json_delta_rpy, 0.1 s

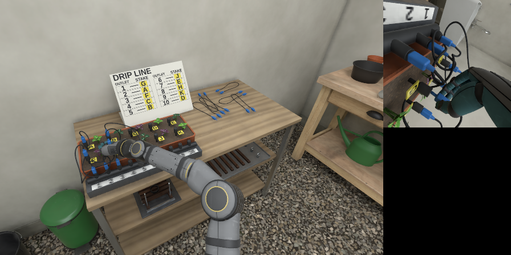R 702 127 984, 94 0 -34, 0 100 0, 7, tips 13 29 104, 19 48 106, 4 49 105. Base. Camera 31 66 1544, 71 -32 -63, -40 -91 0

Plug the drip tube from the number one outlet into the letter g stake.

{"arm": {"grip": 0.00}}
